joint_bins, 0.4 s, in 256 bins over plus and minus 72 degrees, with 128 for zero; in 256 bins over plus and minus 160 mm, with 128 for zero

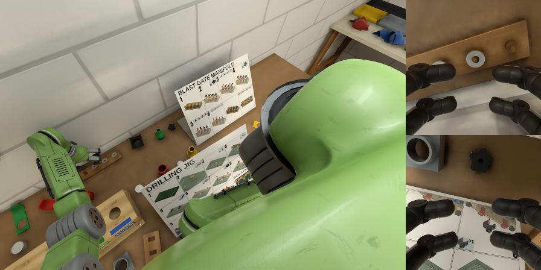R joints -75 -56 38 127 126 140 99, 118 -58 115, 0 0 -100, -21 98 0, 33, tips 19 -24 131, 18 25 131, -18 24 131, -18 -24 131. L joints -1 26 14 58 147 110 36, 627 174 62, 12 -5 -99, 34 94 0, 32, tips 18 24 130, 18 -24 130, -18 -24 131, -18 24 130. Torso joints 839. Base. Camera 85 -41 810, 40 -31 -86, -61 -79 0

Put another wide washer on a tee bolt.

128 128 128 128 128 128 128 66 128 128 128 128 128 128 128 128 128 128 128 128 128 132 123 123 132 120 131 65 128 128 128 128 128 128 128 128 128 128 128 128 128 128 128 128
